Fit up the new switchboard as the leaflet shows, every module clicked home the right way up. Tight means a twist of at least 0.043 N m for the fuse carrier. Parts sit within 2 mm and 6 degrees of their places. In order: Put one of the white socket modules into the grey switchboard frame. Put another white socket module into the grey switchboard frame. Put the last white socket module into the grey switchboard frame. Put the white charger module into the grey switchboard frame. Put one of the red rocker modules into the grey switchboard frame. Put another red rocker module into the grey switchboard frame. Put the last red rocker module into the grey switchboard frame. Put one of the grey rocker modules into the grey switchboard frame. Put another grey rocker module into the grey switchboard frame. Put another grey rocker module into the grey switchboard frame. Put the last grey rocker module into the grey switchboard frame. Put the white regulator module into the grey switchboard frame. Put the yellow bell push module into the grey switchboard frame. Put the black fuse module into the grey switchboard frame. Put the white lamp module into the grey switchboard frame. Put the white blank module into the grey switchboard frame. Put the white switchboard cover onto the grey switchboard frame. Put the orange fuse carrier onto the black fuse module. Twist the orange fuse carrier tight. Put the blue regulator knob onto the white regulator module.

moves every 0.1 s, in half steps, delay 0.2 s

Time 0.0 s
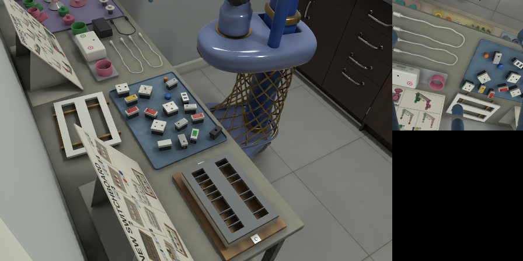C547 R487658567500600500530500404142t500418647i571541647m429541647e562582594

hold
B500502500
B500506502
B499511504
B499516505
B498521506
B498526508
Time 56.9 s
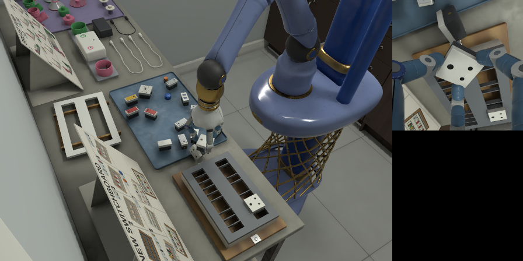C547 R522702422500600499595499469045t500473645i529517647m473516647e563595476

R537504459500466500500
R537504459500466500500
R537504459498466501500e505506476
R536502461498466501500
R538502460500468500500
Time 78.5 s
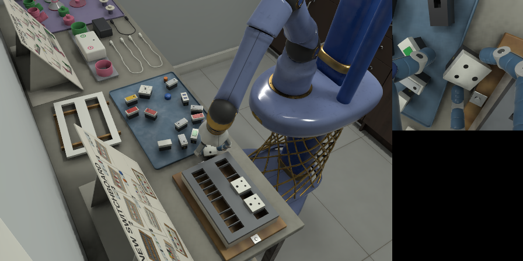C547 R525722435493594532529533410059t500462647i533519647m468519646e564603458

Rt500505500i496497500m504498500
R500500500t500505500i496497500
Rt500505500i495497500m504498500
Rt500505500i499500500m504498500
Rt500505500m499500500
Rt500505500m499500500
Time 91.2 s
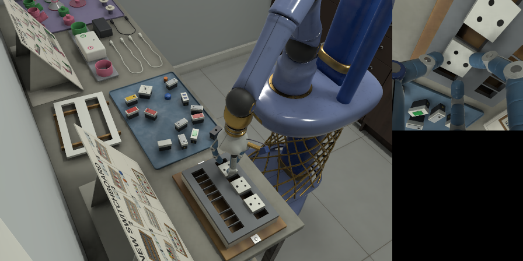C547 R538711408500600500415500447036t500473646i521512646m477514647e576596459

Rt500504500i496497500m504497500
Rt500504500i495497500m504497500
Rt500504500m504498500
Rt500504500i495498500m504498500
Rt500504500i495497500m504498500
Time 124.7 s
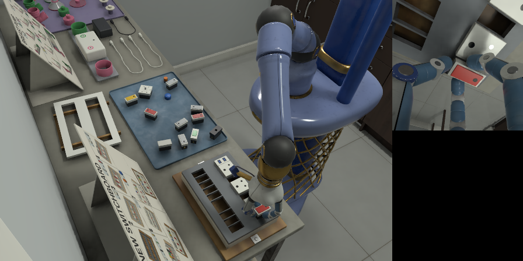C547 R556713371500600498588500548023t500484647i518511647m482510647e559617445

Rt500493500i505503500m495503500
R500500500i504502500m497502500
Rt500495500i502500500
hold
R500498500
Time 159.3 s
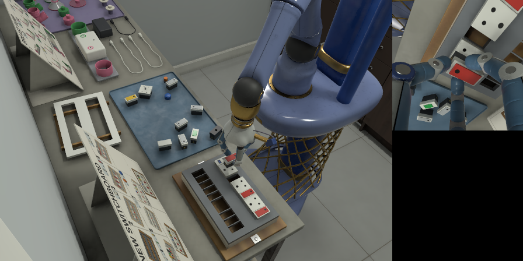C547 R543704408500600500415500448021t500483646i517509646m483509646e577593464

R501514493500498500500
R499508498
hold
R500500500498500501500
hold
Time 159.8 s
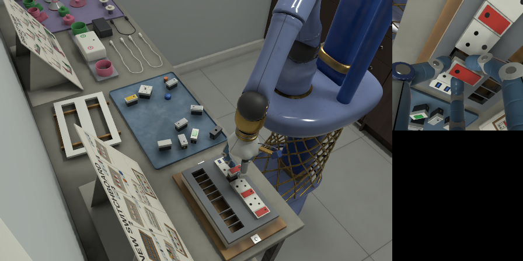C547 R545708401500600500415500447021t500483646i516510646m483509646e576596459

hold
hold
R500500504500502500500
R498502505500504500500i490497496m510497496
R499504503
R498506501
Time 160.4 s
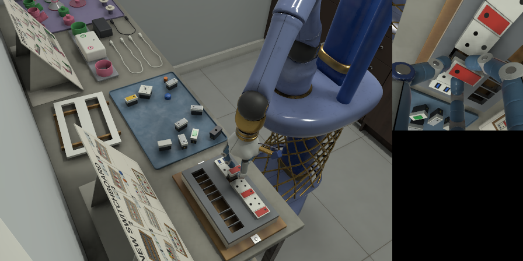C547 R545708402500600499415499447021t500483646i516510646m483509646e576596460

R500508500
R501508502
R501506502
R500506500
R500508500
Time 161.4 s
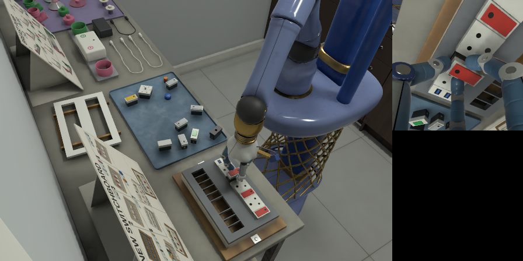C547 R545712402500600499415499448021t500483646i517510646m483510646e575597458

hold
R500500500t500502499i491498497m508498497
Rt500503499
hold
hold
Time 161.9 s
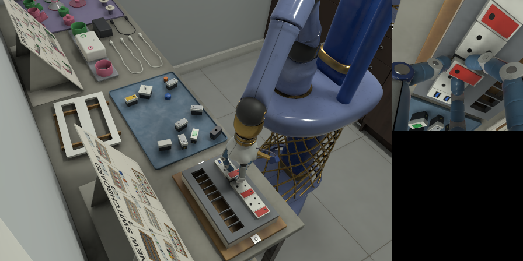C547 R545713402500600499414499448022t500482645i517510646m483510646e575598457

Ri490498496
Rm509497497
hold
R499500503t500501499i496499498m504499498
Rt500499500i501500500m500500499
R501498502m499501500
Rt500498500i501501500m498501500
Rt500498500i501501500m498501500
Rt500496500i502502500m497502500
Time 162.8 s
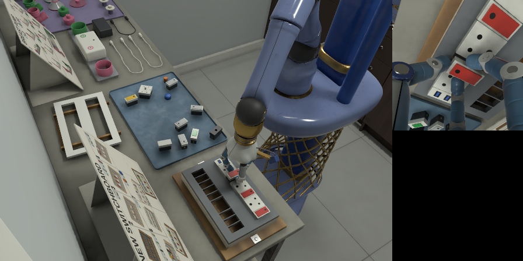C547 R545713402500600499414499448024t500481645i519510646m482510646e575598458

Ri503502500
R500500500i502502500
Rt500498500m499501500
Rt500498501i501501500m499501500
R500498500t500498501
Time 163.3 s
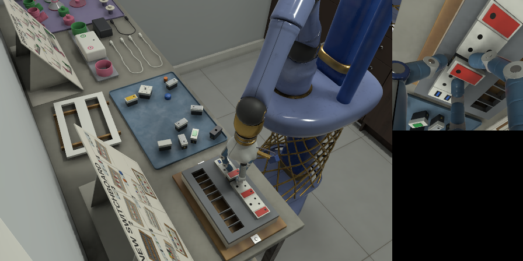C547 R545713402500600499414499448032t500477646i521512646m479512646e575598458

R500496500t500498501
R500494500
hold
hold
R498498501
R497490497
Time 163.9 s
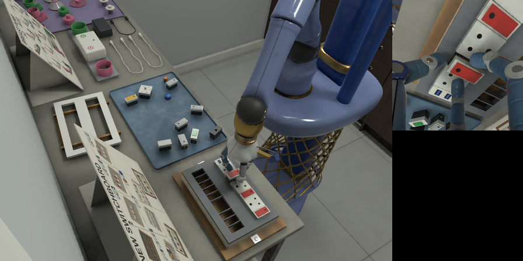C547 R545712402500600499414499448035t500475647i522513646m478513646e575597458

R493480494
R489480494
R486484493
R491492495
hold
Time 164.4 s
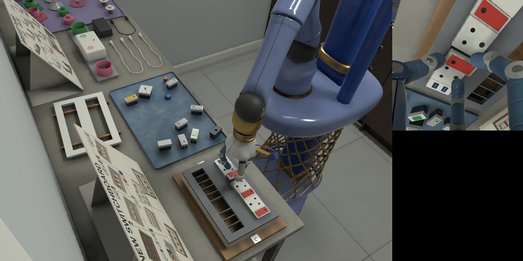C547 R543709401500600499414499448035t500475647i522513646m478513646e575597459

hold
Rt500505500i496498500m504498500
hold
Rt500505500i496498500m504498500
Rt500505500i496497500m504497500
Rt500505500i496497500m504497500
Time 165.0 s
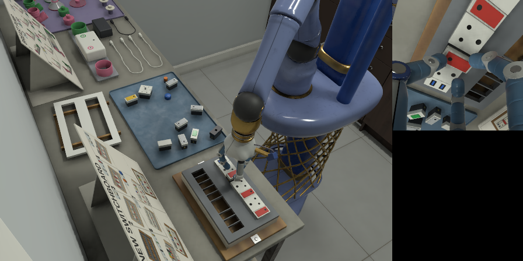C547 R542708401500600499414500448029t500478647i520512646m480512646e575597459

Rt500505500i496498500
Rt500505500i496498500m504498500
Rt500505500i496498500m504498500
Rt500505500i496497500m504498500
Rt500505500i496497500m504497500
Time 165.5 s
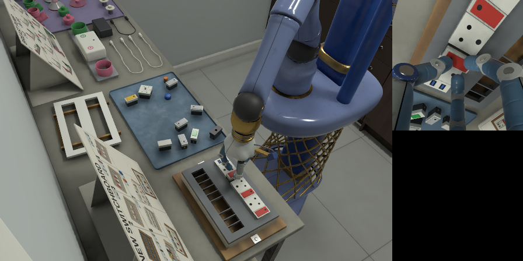C547 R542708401500600499414499448016t500485647i515509647m485508646e575597459

Rt500505500i496497500m504497500
Rt500505500i495498500m504497500
Rt500505500i495498500m504498500
Ri495497500m505498500
Rt500502499i498499499m502499499
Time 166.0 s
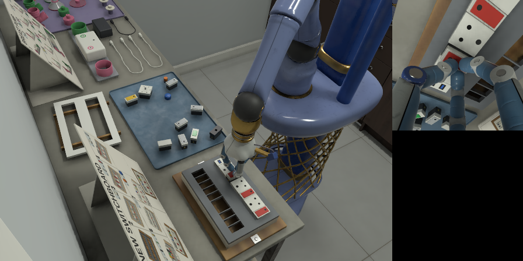C547 R542708401500600499414499448003t500493647i509505647m491505647e575597459

Rt500506497i493496496m507496496
Rt500510495i489493493m511493493
Rt500510495i488493493m511493493
hold
R500500500
R500504500
R501508502
R501508502
R501506502
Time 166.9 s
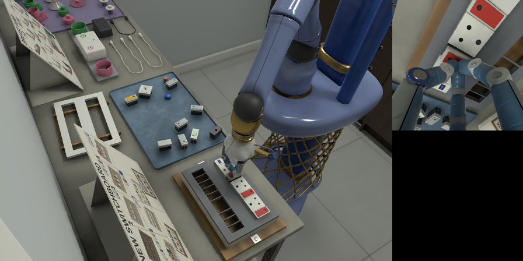C547 R542709400500600499414499448000t500495647i506505647m494504647e575597458

R500506500
R500508500
R500510500
R500510500
R498510501
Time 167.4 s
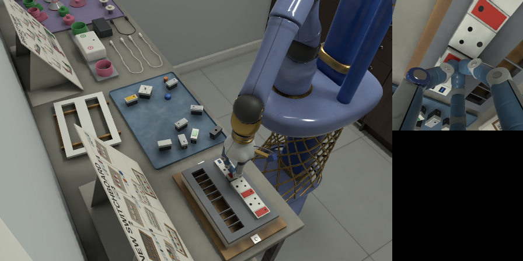C547 R542710401500600499414499448000t500495647i506505647m494504647e574598458

R498510501
R498512501
R498514501
R498514501
R498516501
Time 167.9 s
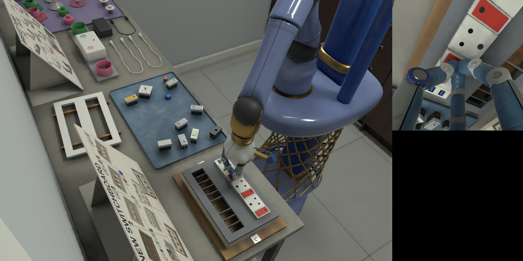C547 R542712401500600499415499448000t500495647i506505647m494504647e574598457

R498514501
R498514501
R498516501
R500500500
R498500501
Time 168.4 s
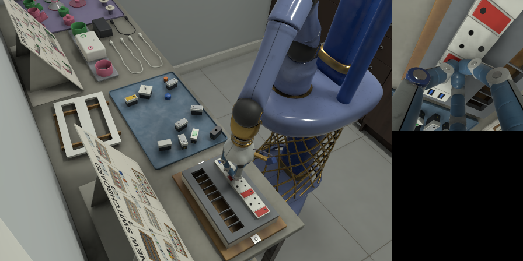C547 R542713400500600499415499448000t500495647i506505647m494505647e573599456

hold
hold
hold
hold
R498488505
R495474513
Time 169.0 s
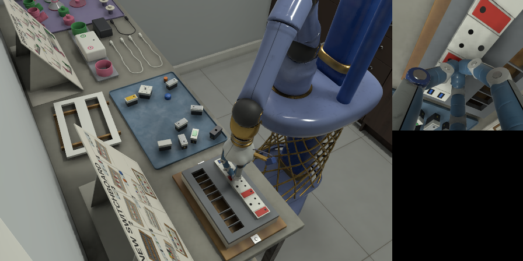C547 R542713400500600499414500448000t500495647i506505647m494505647e573599457

R485468530502498499500t500505497i493495496m507495496
R471470549502496499500t500501498i497497498m503498498
R460476565500494500500t500492500i506502500m495502500
R456484575501494502500t500497500i501500500m499500500
R454488576503494501500t500493500i505503500m495503500
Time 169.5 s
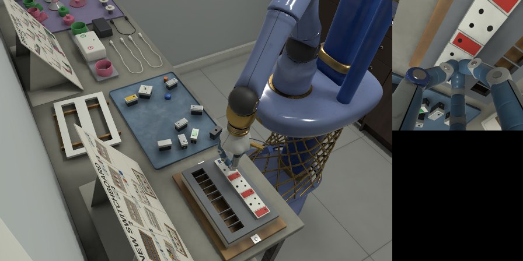C547 R538707407500600500415500447000t500494647i506504647m493504647e574595462

R453492574502494499500t500498500i502501500m498501500
R451496575500494500500t500493500i507504500m493504500
R452500577502494499500t500489500i510506500m490506500
R452502577502494499500t500488500i511506500m489506500
R454506576501494502500
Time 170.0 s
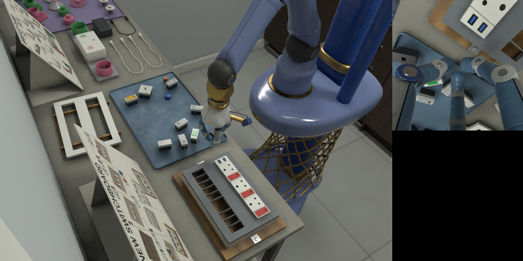C547 R526704428500600499419499442010t500487647i511507647m489507646e572591473

R453510578501494502500
R452512577502494499500
R453520574502496499500
R455526569501496502500
R466532553501496502500
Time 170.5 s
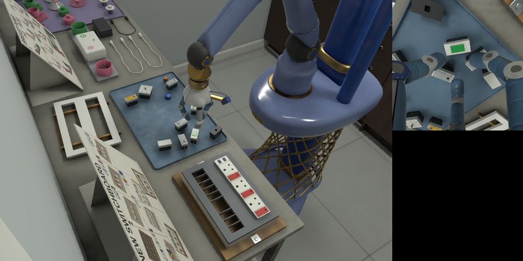C547 R513706450500600500423500437034t500475647i522512647m478512646e567591481

R477534538
R488530518501498502500
R496522506
R500512500
hold
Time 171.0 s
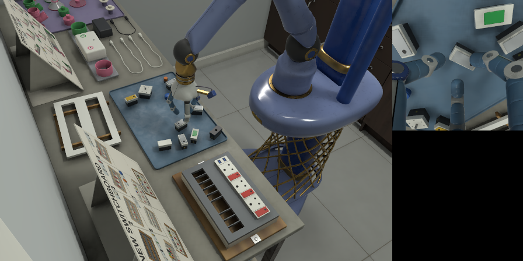C547 R504715463500600500424500434035t500475647i522513647m478513646e559595483

hold
hold
R499504498
R496510495499500498500
R496514495
R498518496
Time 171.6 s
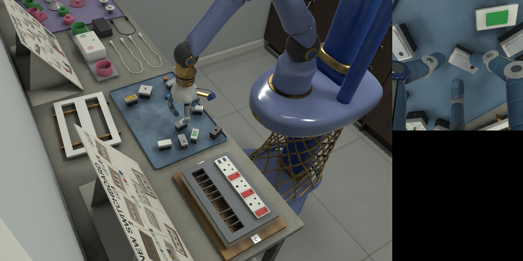C547 R504717463499600500425500434035t500475647i522513647m478513646e558596483

R499518498
R500518500
R500514500
R500508500
hold
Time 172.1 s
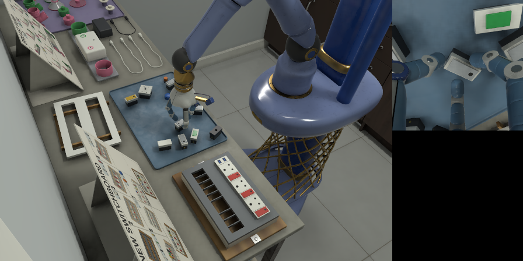C547 R504722462500600500425500434035t500475647i522513647m478513646e555598482

hold
hold
Rt500506500i495497500m504498500
hold
Rm504498500
Rt500506500i495497500m504498500
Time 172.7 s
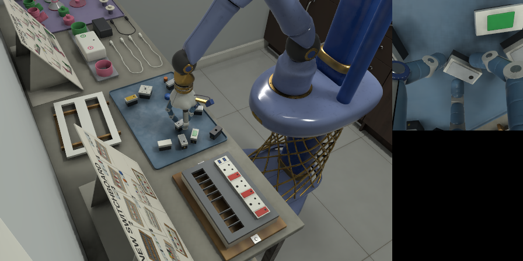C547 R503723462500600500425500434031t500477647i520512647m479512647e554599481

Rt500506500i495497500m504498500
Rt500502499i497499499m502499499
Rt500504497i493496496m506496497
Rt500507496i489494494m510494495
Rm510494495
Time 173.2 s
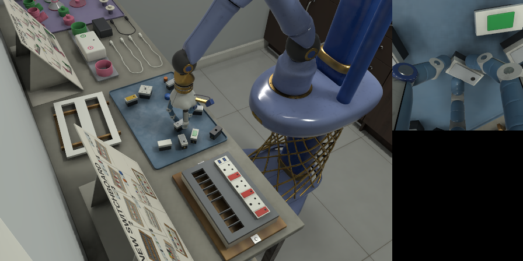C547 R504723462500600500425500434023t500482647i517510648m482511647e554599481

Rt500506497m510495495
hold
hold
R503486501
R502468499
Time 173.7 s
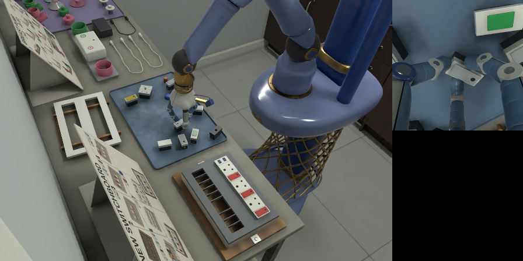C547 R503723462500600500425500434021t500483646i516509647m483509646e554599481

R501450497
R503442492500496500500
R509450479500482500500
R512464467502470499500
R512476460502466499500
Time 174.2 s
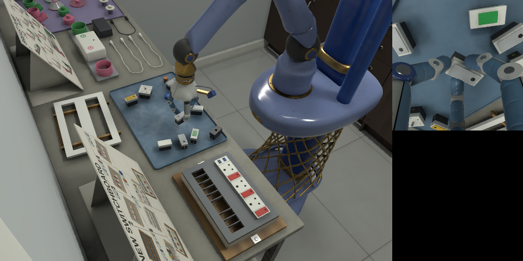C547 R504711460500600500427499432021t500483646i516509647m483509646e560595483

R513486458500466500500
R513490458500466500500i490496495m510497496
R513492458499464498500
R513492458499464498500
R514492457500466500500
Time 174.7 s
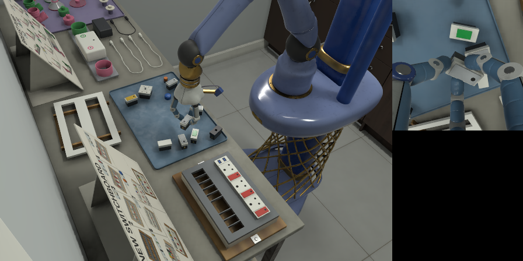C547 R508706449500600501453500412021t500483646i516509647m483510646e563593482

R514494457500466500500
R513494460500466500500
R515496459498466501500
R515496459498466501500
R514496457500464500500t500505498i489497495m509496496
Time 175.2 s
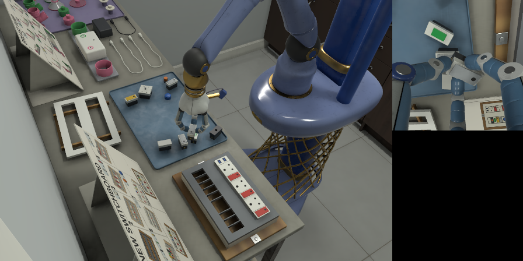C547 R512704438500600501485501401021t500483646i516509646m483510646e563594479

R513496460500464500500
R516496461500466500500
R516496461500466500500
R515498459500466500500
R514496457497466499500
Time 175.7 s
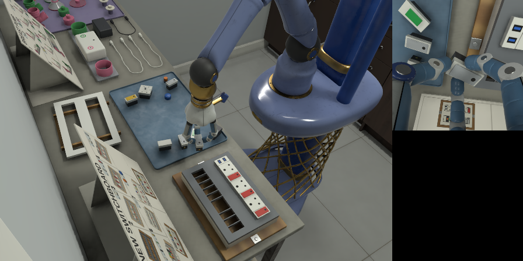C547 R516703426500600501519501402021t500483646i516509646m483510646e563595476

R515498459498466501500
R515498459500464500500
R515498459500464500500
R513498460498466501500
R515498459498466501500
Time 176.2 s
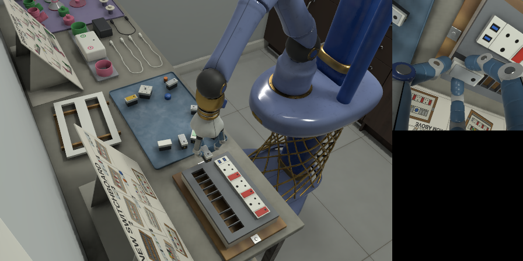C547 R521703414500600500551500414021t500483646i516509646m483510646e561598472

R516500456500466500500i489496495m511496495
R514500457500466500500
R515500459500466500500
R513500460500466500500
R513500458498464501500
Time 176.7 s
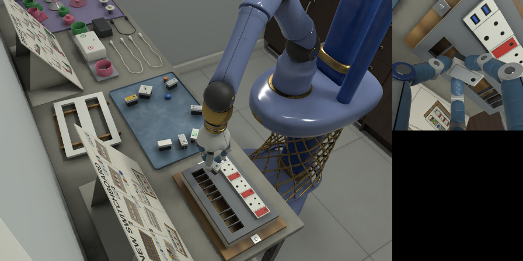C547 R525703403500600500577500436021t500483646i516509646m483510646e559601467

R513500458498464501500
R515500459498466501500
R513502460500466500500
R515502459500466500500
R515502459498466501500
